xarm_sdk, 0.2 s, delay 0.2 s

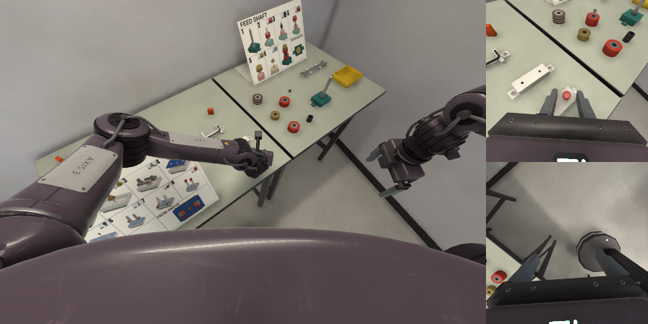R 360 -422 193, 0 0 -100, -100 0 0, 110. L 540 -74 56, 69 -14 -71, -19 -98 0, 37. Base. Camera 121 -4 723, 48 0 -88, -1 -100 0
right.set_servo_cartesian([359.7, -422.4, 192.6, 179.9, 0.1, -90.2])
right.set_gripper_position(850)
left.set_servo_cartesian([539.5, -74.1, 55.6, 180.0, -44.9, -11.1])
left.set_gripper_position(283)
base.move(0.0, 0.0, 0.0)

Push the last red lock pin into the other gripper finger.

right.set_servo_cartesian([359.9, -422.4, 192.5, 179.9, 0.0, -90.2])
left.set_servo_cartesian([539.6, -73.8, 55.7, 179.9, -45.0, -11.0])
left.set_gripper_position(0)
base.move(0.1, 0.0, 0.0)
